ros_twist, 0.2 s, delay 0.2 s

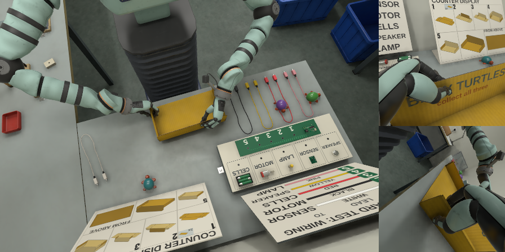R 365 -118 19, 25 20 -95, -3 98 20, 1, tips 12 33 103, 16 46 103, 4 47 102. L 481 69 77, 7 -70 -71, -100 -2 -9, 0, tips 15 -37 103, 17 -45 105, 6 -44 104. Base. Camera 749 -15 853, -33 4 -94, 27 96 -6

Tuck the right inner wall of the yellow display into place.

right_twist: {linear: {x: -0.001, y: 0.002, z: 0.010}, angular: {x: -0.18, y: 0.00, z: -0.01}}
right_gripper: {position: 0.006}
right_thumb: {thumb_x: 0.001, thumb_y: -0.009, thumb_z: 0.001}
right_index: {index_x: -0.001, index_y: 0.015, index_z: 0.002}
right_middle: {middle_x: 0.000, middle_y: 0.008, middle_z: 0.002}
left_twist: {linear: {x: -0.003, y: 0.005, z: 0.119}, angular: {x: 0.00, y: 0.00, z: 0.00}}
left_gripper: {position: 0.001}
left_thumb: {thumb_x: 0.000, thumb_y: 0.010, thumb_z: -0.002}
left_index: {index_x: 0.001, index_y: -0.011, index_z: -0.004}
left_middle: {middle_x: 0.003, middle_y: -0.010, middle_z: -0.003}
cmd_vel: {linear: {x: 0.000, y: 0.000}, angular: {z: 0.00}}
